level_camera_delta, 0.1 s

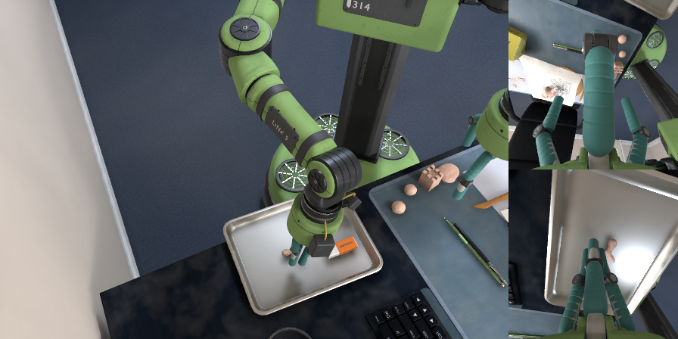R 53 802 339, -20 96 -17, -91 -12 39, 8. L 318 593 378, 0 100 0, -93 0 36, 102. Camera 841, -3 83 55, 100 3 0

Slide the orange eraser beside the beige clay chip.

R503498501501499499501 L500500500
